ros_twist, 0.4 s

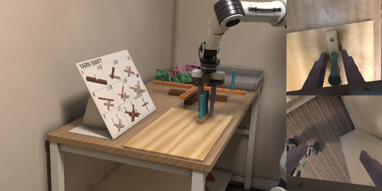R 386 -421 386, 0 0 -100, 0 -100 0, 128. L 275 431 42, 0 0 -100, -80 -59 0, 36. Base. Camera -950 1469 512, 83 -49 -25, -51 -86 2

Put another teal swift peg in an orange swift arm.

right_twist: {linear: {x: 0.000, y: 0.000, z: 0.000}, angular: {x: 0.00, y: 0.00, z: 0.00}}
right_gripper: {position: 0.128}
left_twist: {linear: {x: -0.001, y: 0.000, z: -0.003}, angular: {x: 0.00, y: 0.00, z: 0.00}}
left_gripper: {position: 0.008}
cmd_vel: {linear: {x: 0.000, y: 0.000}, angular: {z: 0.000}}
